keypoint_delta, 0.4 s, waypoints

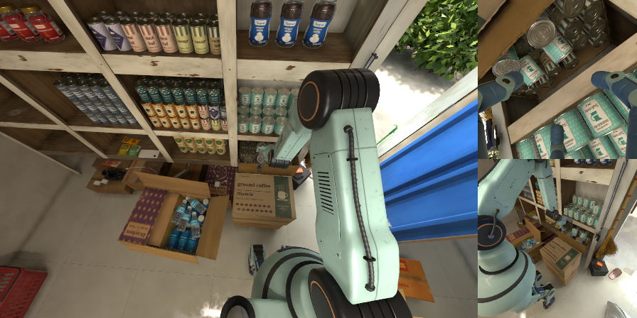R 165 723 491, 3 76 65, -29 -61 74, 86, tips 0 -51 146, 44 26 147, -44 25 146. Base. Camera 1079, 0 85 53, 100 0 0

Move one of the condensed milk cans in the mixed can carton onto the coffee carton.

R497541526528499480456550456t500500500i500500500m501500500 B500500500
